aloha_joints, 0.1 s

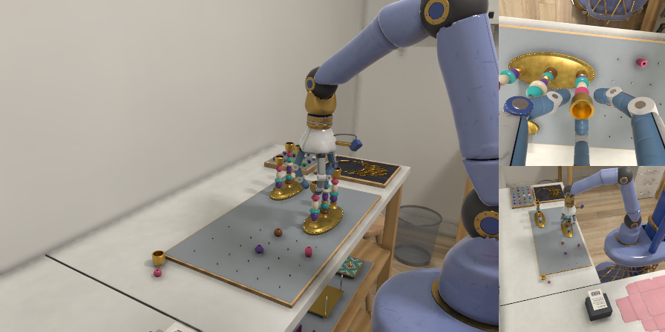R joints 12 16 -12 108 4 57 -90, 444 -156 957, 0 0 -100, 42 91 0, 34, tips 0 -25 146, 22 13 147, -22 12 147. Torso joints 480. Base. Camera 92 715 1330, 50 -80 -33, -85 -53 0
[0.206, 0.271, -0.210, 1.886, 0.065, 0.991, -1.578, 0.24, 0.000, -0.025, 0.146, 0.022, 0.013, 0.147, -0.022, 0.012, 0.147, 0.480, 0.000, 0.000, 0.000]

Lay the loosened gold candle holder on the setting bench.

[0.148, 0.276, -0.278, 1.886, 0.088, 0.993, -1.127, 0.24, 0.000, -0.025, 0.146, 0.022, 0.013, 0.147, -0.022, 0.012, 0.147, 0.480, 0.000, 0.000, 0.000]
